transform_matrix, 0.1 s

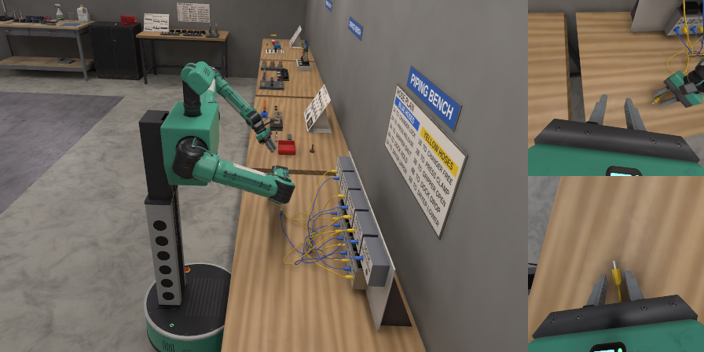R 430 205 24, -16 34 -93, 91 41 0, 33. L 427 415 217, 58 -21 -79, -33 -94 0, 33. Base. Camera 366 -1591 1184, 1 87 -50, 100 1 3
right matrix: -0.380 0.912 -0.155 0.430 0.846 0.410 0.340 0.205 0.374 -0.002 -0.927 0.024; gripper: 0.033
left matrix: 0.745 -0.333 0.578 0.427 -0.262 -0.943 -0.205 0.415 0.614 0.001 -0.790 0.217; gripper: 0.033
base: 0.000 0.000 0.000

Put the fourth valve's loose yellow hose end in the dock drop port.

right matrix: -0.381 0.912 -0.154 0.430 0.846 0.411 0.340 0.205 0.373 -0.001 -0.928 0.012
left matrix: 0.745 -0.333 0.579 0.427 -0.262 -0.943 -0.205 0.415 0.614 0.001 -0.789 0.217
